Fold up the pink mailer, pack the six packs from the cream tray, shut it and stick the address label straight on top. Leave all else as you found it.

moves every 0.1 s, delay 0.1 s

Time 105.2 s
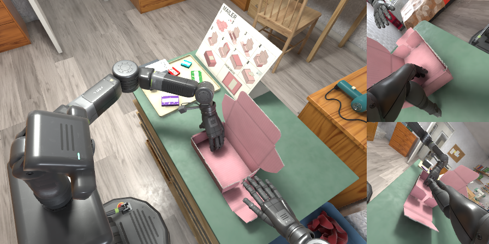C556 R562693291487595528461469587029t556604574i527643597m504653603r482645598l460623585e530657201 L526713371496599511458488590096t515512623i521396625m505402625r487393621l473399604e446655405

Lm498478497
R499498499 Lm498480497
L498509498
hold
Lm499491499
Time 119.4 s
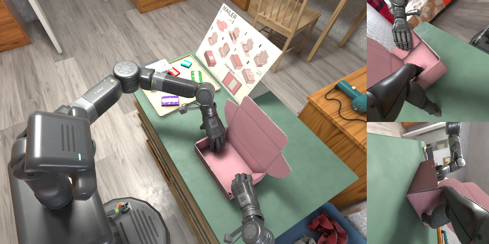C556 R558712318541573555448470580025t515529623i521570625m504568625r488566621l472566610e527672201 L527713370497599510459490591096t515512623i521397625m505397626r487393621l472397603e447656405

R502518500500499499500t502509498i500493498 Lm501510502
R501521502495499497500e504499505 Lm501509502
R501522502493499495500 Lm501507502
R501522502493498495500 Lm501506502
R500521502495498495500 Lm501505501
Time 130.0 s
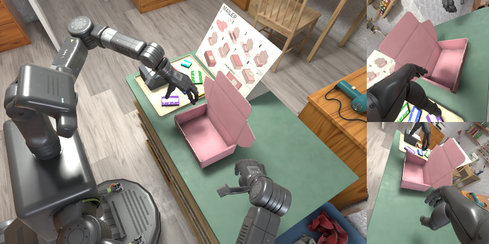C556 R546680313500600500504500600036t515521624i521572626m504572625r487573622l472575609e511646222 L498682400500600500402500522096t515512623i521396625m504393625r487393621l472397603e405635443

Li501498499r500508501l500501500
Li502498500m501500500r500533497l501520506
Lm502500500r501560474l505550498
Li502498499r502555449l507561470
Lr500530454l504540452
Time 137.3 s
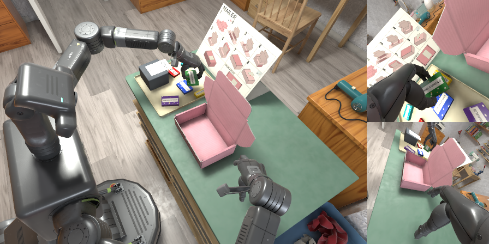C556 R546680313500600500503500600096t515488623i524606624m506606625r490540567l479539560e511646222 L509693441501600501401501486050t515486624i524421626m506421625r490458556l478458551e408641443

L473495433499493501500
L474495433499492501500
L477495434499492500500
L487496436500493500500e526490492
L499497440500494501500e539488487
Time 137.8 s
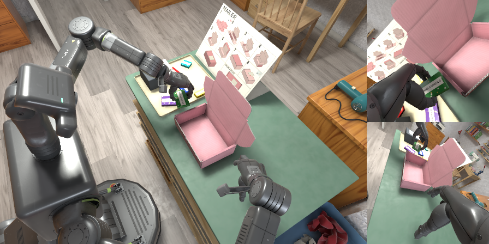C556 R546680313500600500503500600096t515488623i524606624m506606625r490540567l479539560e511646222 L497691407501600500404501472050t515486624i524421626m506421625r490458556l478458551e405636443

L515499444499494501500e553489479
L530500448499494501500e560491472
L541501451500494500500e564495464
L547501454500494500500e561500459
L547505457500495500500e555505457
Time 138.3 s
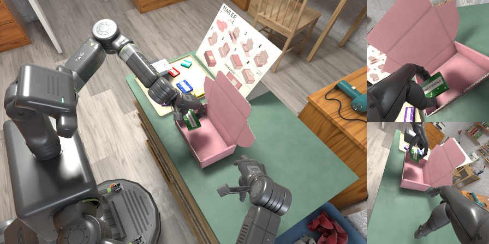C556 R547680313500600500503500600096t515488623i524606624m506606625r490540567l479539560e511646223 L508691382500600500407500463050t515486624i524421625m506421625r490458556l478458551e431630431

L544508460499495499500e548506455
L533519466499496499500
L518532477500497499500t502485498i499507499r499499500
L506542489
L500542497
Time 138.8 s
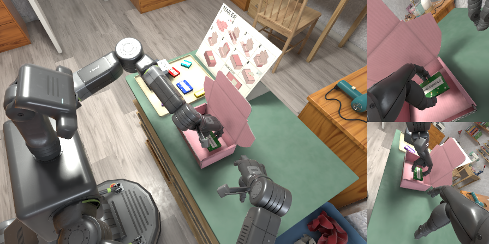C556 R547680313500600500503500600096t515488623i524606624m506606625r490540567l479539560e511646222 L527699363499600500410499456050t515486624i524421625m506421625r490458556l478458551e453635412

L499533500e504518497
L498521501
L499509500t500492499i500504499m500504499
Lt499500500i500500501m500501500
Lt500501500i500499500m500499500
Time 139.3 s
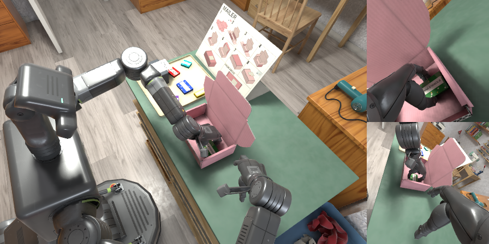C556 R546680313500600500503500600096t515488623i524606624m506606625r490540567l479539560e511646222 L527715362500600500410500456050t516487624i524421625m506421625r490457556l478458551e455644410

L499499501t500501500i500498500m500498500
Lt500501500i500498500m500498500
Lt500502500i500497500m500497500
Lt500508500i500492500m500491500r500502503l500501503
Lt500509500i500491500m500490500r501503504
Lr500502506l501502506
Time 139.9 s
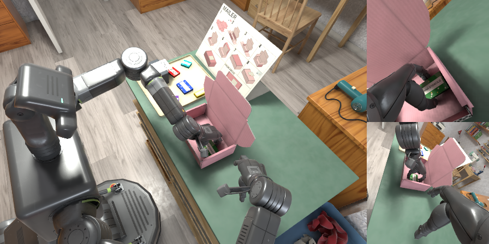C556 R546680313500600500503500600096t515488623i524606624m506606625r490540567l479539560e511646222 L527715362500600500410500456064t516493624i524414626m506414626r490459558l478459552e455644410

Lt499503500l501501503
Lr500500502l500500503
Lr500500502l500500502
Lr500500502
Lr500500502
Lr500500502l501500501
Lr500500502
hold
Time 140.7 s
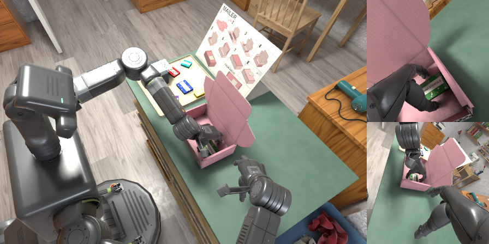C556 R546680313500600500503500600096t515488623i524606624m506606625r490540567l479539560e511646223 L527715362500600500410500456074t515498624i524409626m506409626r490460565l479460559e455644410

Ll500501501
hold
hold
L498498501
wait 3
L498479501500499500500
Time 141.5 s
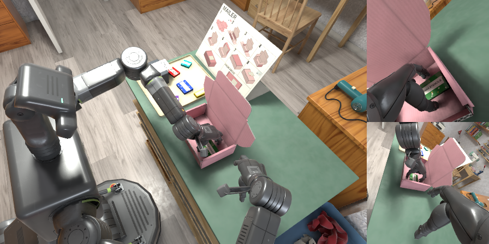C556 R546680313500600500503500600096t515488623i524606624m506606625r490540567l479539560e511646222 L527715363500600500410500456074t515498624i524409626m506409626r490460566l479461560e455644410

L496460504500498500500t500502500i500497500m500498500
L490449515500495500500e488470511
L481455527500490500500m500498500e482472517
L474467538500481500500e479480520
L469480544500474500500e479486519
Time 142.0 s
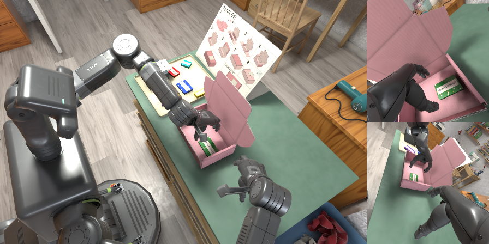C556 R546680313500600500503500600096t515488623i524606624m506606625r490540567l479539560e511646223 L522696370500600500416500446078t515500624i524406626m506407626r490460566l479461560e450634415

R499499500 L466489550500471500500e477492521
L464493553500471501500e474495523
L462496556500471501500e471498524
L461498556500470501500e470500523
L461500556500470501500e471503521
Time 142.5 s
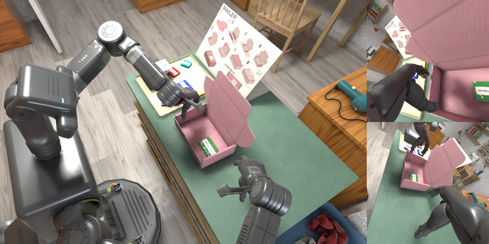C556 R547680313500600500503500600096t515488623i524606624m506606625r490540567l479539560e511646222 L505691396501600500452500412078t515500624i524406626m506407626r490460566l479461560e437629427

L463503554500470501500e472505519
L466507550501471501500e475506516
L470512543501473500500e479508513
L476526534501481501500
L482536525500490501500
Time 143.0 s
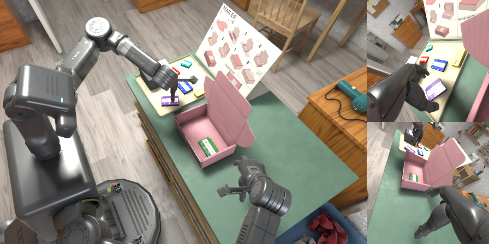C556 R546680313500600500503500600096t515488623i524606624m506606625r490540567l479539560e511646222 L489694419501600500496500400078t515500624i524406626m506407626r490460566l479461560e423632436

L490528513
hold
hold
hold
L499499500
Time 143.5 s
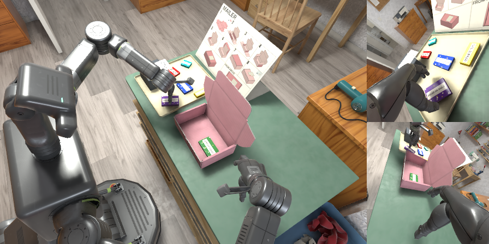C556 R546680313500600500503500600096t515488623i524606624m506606625r490540567l479539560e511646222 L485704426500600500505500400078t515500624i524406626m506406626r490460566l479461560e420637439

L498505500500499500500
L495516498
L494523497500499500500
L496525498e505510499
L498518499
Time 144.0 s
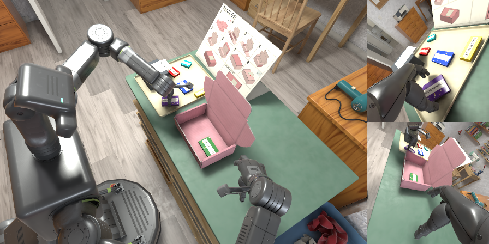C556 R546680313500600500503500600096t515488623i524606624m506606625r490540567l479539560e511646222 L483711425499600500506500400078t515500624i524406626m506406626r490460566l479461560e420640439

L499509500
hold
L499499500
Lt500495500i500504500m500505500
Lt500489500i500510500m500511500
Lt500488500i500510500m500512500
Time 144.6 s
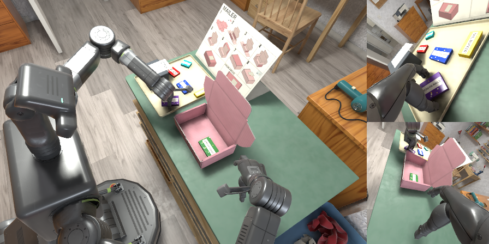C556 R546680313500600500503500600096t515488623i524606624m506606625r490540567l479539560e511646222 L483715425500600500506500400077t515499624i524407626m506407625r490460566l479461560e421642439

Lt500489500i500510500m500512500
Lt500490500i500511500m500505500
Lt500502500i500504500
Lt500501500i500500499
Lt501494499i500502499m500504499r500500499l500500499
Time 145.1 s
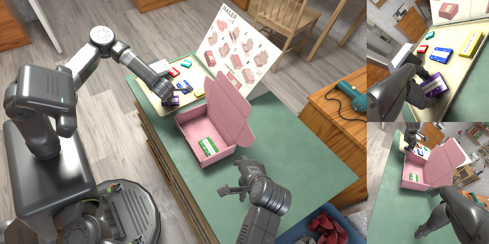C556 R546680313500600500503500600096t515488623i524606624m506606625r490540567l479539560e511646222 L483715425500600500506500400052t515488625i524421626m506420626r490460566l479461560e421642439

Lt501487499i499504500m500506499r500500497l501500497
Lt501485498i499507499m500507498
Lr500500497l501499497
Lt501486498i500509499m500509498r500500497l501499497
hold
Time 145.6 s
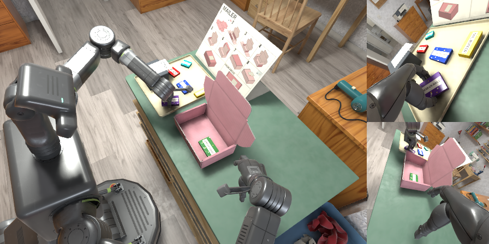C556 R546680313500600500503500600096t515488623i524606624m506606625r490540567l479539560e511646222 L483715425500600500506500400050t515486624i523421625m506421625r490460563l479461557e421642439

Lr500500497l500500498
hold
L499495500t500485498i499507499r500499497l500500498
L500477499
L502458497501502499500
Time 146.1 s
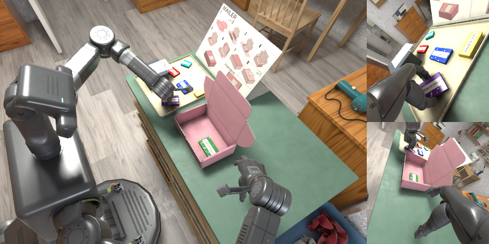C556 R546680313500600500503500600096t515488623i524606624m506606625r490540567l479539560e511646222 L483713425499600500506500400050t515487624i524422625m507422625r490460559l479460553e421642439

L509449487501510499500m499507499r500499498l500499499e500475496
L519454476500520500500e506475493
L531466462500532501500e515480489
L538481453500541501500t501485498r499499499l500499499e521490487
L543490447500546500500e522494487
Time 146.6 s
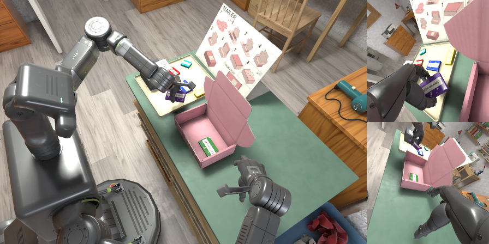C556 R546680313500600500503500600096t515488623i524606624m506606625r490540567l479539560e511646222 L493693413499600500473500404050t515487624i524422625m506422625r490459556l478459552e423631436

L544497446499547499500e522499487
L542503450499545499500e521504488
L536512455499541499500e519510490
L524527470500527499500
L514540483500514499500
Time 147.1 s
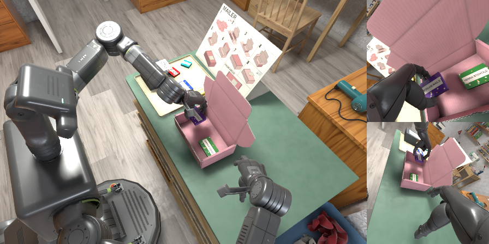C556 R546680313500600500503500600096t515488623i524606624m506606625r490540567l479539560e511646222 L514695388499600500414499450050t515486624i524422625m506422625r490458556l478458551e434631429

L504546494
L500541499
L498529501
L499516500t501489499i500506500m500506499r500499500e503508499
L499506500t500496500i500502500m500502500
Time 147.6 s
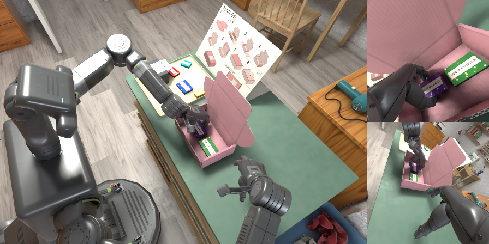C556 R546680313500600500503500600096t515488623i524606624m506606625r490540567l479539560e511646222 L516713385499600501410500456050t515486624i524422625m506422625r490458556l478458551e439643428

Lt500501500i500499500m500499500r500501500
Lt500501500r500501500
Lt500501500i500498500m500498500
Lt500502500i500498500m500497500
Lt500505500i500494500m500493500r500500501l500501501
Lt500509500i500490500m500487500r500502503
Lt500507500i500491500m500487500r500501506l501502505
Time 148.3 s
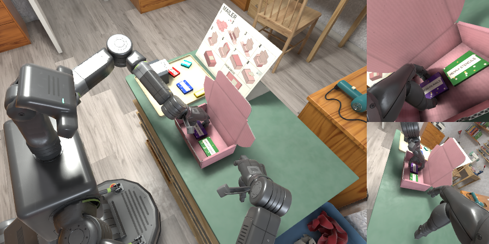C556 R546680313500600500503500600096t515488623i524606624m506606625r490540567l479539560e511646222 L516715385500600501411500455058t515491624i524418625m506417625r490459556l478459551e439643428

Lm500490499r500501504l501501504
Lr500500503l501502504
Lm500501500r500499504l500500504
Lm500504501l500500504
Lm500505501r500500502l500500502
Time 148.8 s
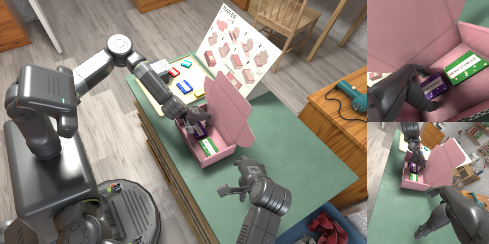C556 R546680313500600500503500600096t515488623i524606624m506606625r490540567l479539560e511646222 L516715385500600501411500455076t515498624i524409625m506404625r490460563l479461557e439643428

Lr500500502l501500501
hold
Lr500500501
hold
L499487501
L499467502m501502499
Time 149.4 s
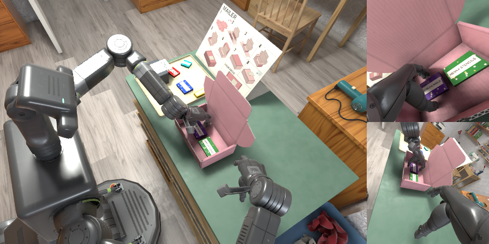C556 R546680313500600500503500600096t515488623i524606624m506606625r490540567l479539560e511646222 L516715385500600501411500455074t515498624i524409625m506408626r490459566l479461559e439643428

L494451509t500503500i500497500m500498500e487475506
L486449519499499500500m500497500e476472512
L477459535499498500500e463480520
L469473549500497500500e452489525
L470486558500496500500e450498524
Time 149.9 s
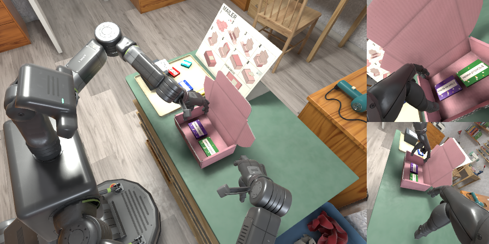C556 R546680312500600500503500600096t515488623i524606624m506606625r490540567l479539560e511646222 L512695393500600500411500454079t515500624i524406625m506407625r490459566l479461559e429633433

L478493562500496500500e455503519
L489498564500496500500e464507514
L496500567500496500500e472508510
L500503565500496500500e482507506
L500506559500496500500
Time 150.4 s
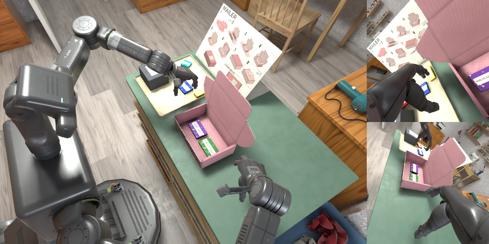C556 R546680313500600500503500600096t515488623i524606624m506606625r490540567l479539560e511646222 L503691421500600500414500449079t515501624i524406625m506407625r490459566l479461559e408634442

L500517549501496500500
L499533538
L499535526
L498520512
hold
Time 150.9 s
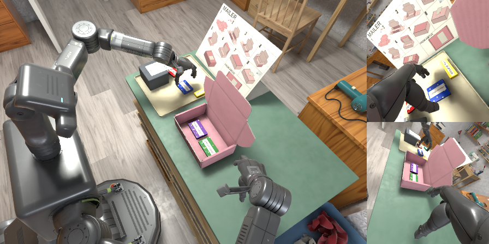C556 R546680313500600500503500600096t515488623i524606624m506606625r490540567l479539560e511646222 L503703448499600500417500444079t515501624i524406625m506406625r490459566l479461559e405641444

hold
hold
hold
hold
L500499499
hold
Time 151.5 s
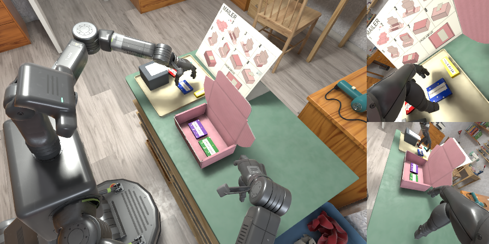C556 R546680313500600500503500600096t515488623i524606624m506606625r490540567l479539560e511646222 L503704449500600500417500444079t515501624i524406625m506406625r490459566l479461559e404642444

L500499499
hold
hold
hold
L497510500
L495521500499499500500
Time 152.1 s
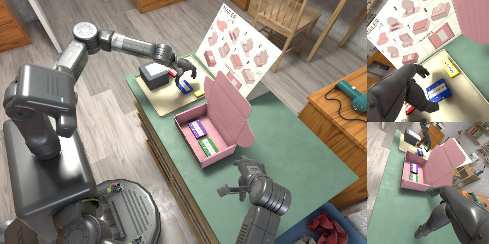C556 R546680313500600500503500600096t515488623i524606624m506606625r490540567l479539560e511646222 L503704448500600501417500444079t515501624i524406625m506406625r490459566l479461559e405642444

L495526500
L497521500e503506500
L499513499
hold
hold
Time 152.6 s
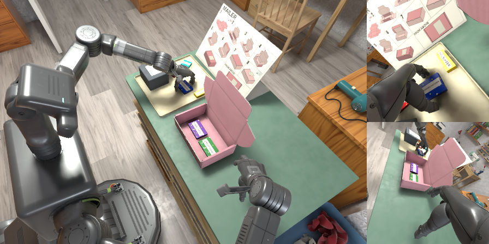C556 R546680313500600500503500600096t515488623i524606624m506606625r490540567l479539560e511646222 L502715448500600500418500443079t515501624i524406625m506407625r490459566l479461559e405645444

Lt500497500i500503500m500503500
Lt500491500i500508500m500509500
Lt500488500i500512500m500512500
Lt500488500i500512500m500512500
Lt500489500i500511500m500511500
Lt500498500i500501500m500501500
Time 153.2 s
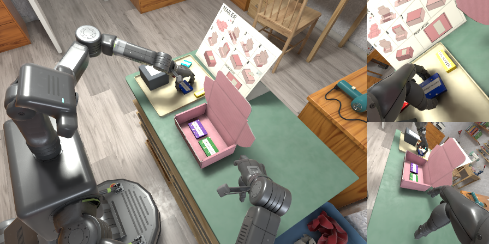C556 R546680313500600500503500600096t515488623i524606624m506606625r490540567l479539560e511646222 L502715448500600500418500443056t515489624i524418625m506417625r490459566l479461559e405645444

Lt501494500i499502500m500502500r500500498l500500499
Lt501488499i499504499m500504499r500500497l500500497
Lt501486498i499506499m500505499
Lt501485498i500509499m500508499r500500497l501500497
Lr500500497
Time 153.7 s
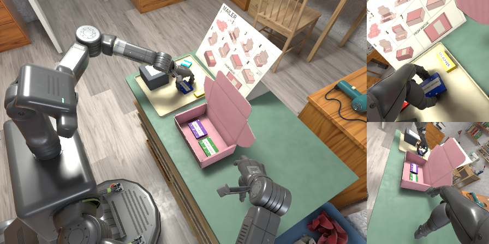C556 R546680313500600500503500600096t515488623i524606624m506606625r490540567l479539560e511646222 L502715448500600500418500443050t515485624i523420625m506420625r490460563l479461557e405645444

L499499500m500509498l501499498
Lr500500497l500500498
hold
Lt500486498m500508499r500499497l500500498
L499496500
L499479499
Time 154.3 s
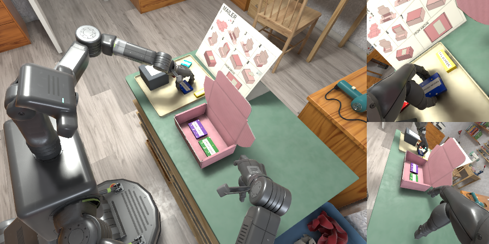C556 R546680313500600500503500600096t515488623i524606624m506606625r490540567l479539560e511646222 L502715448500600500418500443050t515486624i524421625m506421625r490460559l479461553e405645444

L500460495t501485498r500499498l500499499
L501451482
L500454468500501500500e503480497
L500466454500502500500r499499499l500499499e507481496
L499479446500503500500e512486495
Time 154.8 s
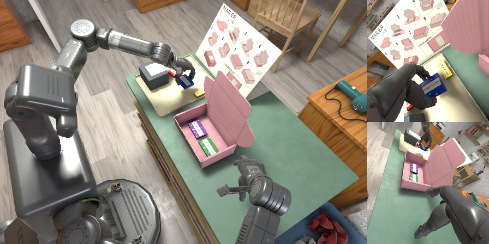C556 R546680313500600500503500600096t515488623i524606624m506606625r490540567l479539560e511646222 L502696440501600500417500444050t515486624i524421625m507421625r490458556l478459552e404639444

L501489439500503501500e521490493
L506491436500503500500e531490489
L513496437500503500500e538492486
L519498439500503500500e545494481
L524499440499503501500e549495476
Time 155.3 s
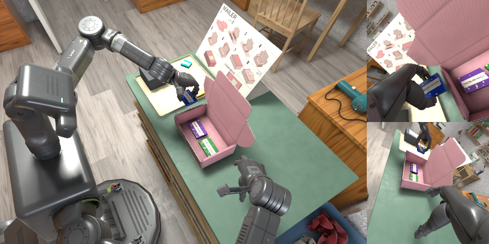C556 R546680313500600500503500600096t515488623i524606624m506606625r490540567l479539560e511646222 L506691408500600500414500448050t515486624i524421625m507421625r490457556l478459551e416633440

L527500440499503500500e550495471
L528501440500503500500
L528502442500503500500
L525503448500503500500
L522507454500503499500e534504467
